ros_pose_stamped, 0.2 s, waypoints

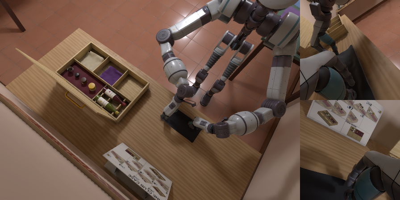R 819 -116 872, 0 0 -100, 96 -28 0, 10, tips 22 43 153, 29 73 155, 6 74 154. L 769 90 873, -1 0 -100, -7 100 0, 10, tips 22 -43 154, 30 -74 154, 6 -73 154. Base. Camera 1333 -40 2197, -37 -17 -91, -58 81 8
right_pose: {position: {x: 0.8190, y: -0.1156, z: 0.8722}, orientation: {x: -0.800, y: -0.600, z: 0.000, w: 0.002}}
right_gripper: {position: 0.0096}
right_thumb: {thumb_x: 0.0216, thumb_y: 0.0434, thumb_z: 0.1533}
right_index: {index_x: 0.0294, index_y: 0.0732, index_z: 0.1548}
right_middle: {middle_x: 0.0061, middle_y: 0.0735, middle_z: 0.1542}
left_pose: {position: {x: 0.7693, y: 0.0896, z: 0.8726}, orientation: {x: 0.034, y: -0.999, z: 0.000, w: 0.004}}
left_gripper: {position: 0.0098}
left_thumb: {thumb_x: 0.0217, thumb_y: -0.0430, thumb_z: 0.1537}
left_index: {index_x: 0.0300, index_y: -0.0736, index_z: 0.1545}
left_middle: {middle_x: 0.0059, middle_y: -0.0729, middle_z: 0.1541}
base: {forward: 0.0000, left: 0.0000, turn_left: 0.000}

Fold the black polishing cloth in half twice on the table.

right_pose: {position: {x: 0.8188, y: -0.1156, z: 0.8724}, orientation: {x: -0.800, y: -0.600, z: -0.001, w: 0.002}}
right_gripper: {position: 0.0098}
right_thumb: {thumb_x: 0.0216, thumb_y: 0.0430, thumb_z: 0.1534}
right_middle: {middle_x: 0.0061, middle_y: 0.0736, middle_z: 0.1542}
left_pose: {position: {x: 0.7850, y: 0.0772, z: 0.8739}, orientation: {x: 0.034, y: -0.999, z: -0.001, w: 0.000}}
left_gripper: {position: 0.0100}
left_thumb: {thumb_x: 0.0218, thumb_y: -0.0431, thumb_z: 0.1537}
left_middle: {middle_x: 0.0059, middle_y: -0.0731, middle_z: 0.1542}
